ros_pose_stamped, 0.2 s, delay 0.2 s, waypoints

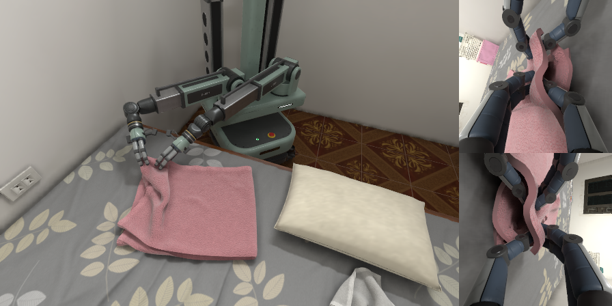R 371 -684 67, 90 -2 -44, 43 -11 89, 0, tips 0 -7 146, 12 9 149, -12 11 146. L 400 -627 58, 31 -87 -39, -56 17 -81, 0, tips 0 10 147, 12 -6 147, -12 -6 148. Camera 1068 -612 775, -63 28 -73, 39 92 1
right_pose: {position: {x: 0.3714, y: -0.6841, z: 0.0668}, orientation: {x: 0.635, y: 0.562, z: 0.389, w: 0.359}}
right_gripper: {position: 0.0003}
right_thumb: {thumb_x: 0.0000, thumb_y: -0.0074, thumb_z: 0.1456}
right_index: {index_x: 0.0115, index_y: 0.0092, index_z: 0.1489}
right_middle: {middle_x: -0.0115, middle_y: 0.0109, middle_z: 0.1460}
left_pose: {position: {x: 0.4001, y: -0.6267, z: 0.0581}, orientation: {x: 0.336, y: -0.762, z: 0.552, w: 0.042}}
left_gripper: {position: 0.0000}
left_thumb: {thumb_x: 0.0000, thumb_y: 0.0096, thumb_z: 0.1466}
left_index: {index_x: 0.0115, index_y: -0.0064, index_z: 0.1474}
left_middle: {middle_x: -0.0115, middle_y: -0.0064, middle_z: 0.1476}

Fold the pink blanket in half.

right_pose: {position: {x: 0.3702, y: -0.6861, z: 0.0651}, orientation: {x: 0.636, y: 0.562, z: 0.388, w: 0.359}}
right_gripper: {position: 0.0075}
right_thumb: {thumb_x: 0.0000, thumb_y: -0.0160, thumb_z: 0.1451}
right_index: {index_x: 0.0115, index_y: 0.0146, index_z: 0.1464}
right_middle: {middle_x: -0.0115, middle_y: 0.0164, middle_z: 0.1465}
left_pose: {position: {x: 0.4021, y: -0.6259, z: 0.0496}, orientation: {x: 0.338, y: -0.766, z: 0.545, w: 0.041}}
left_thumb: {thumb_x: 0.0000, thumb_y: -0.0214, thumb_z: 0.1276}
left_index: {index_x: 0.0115, index_y: 0.0169, index_z: 0.1343}
left_middle: {middle_x: -0.0115, middle_y: 0.0179, middle_z: 0.1341}
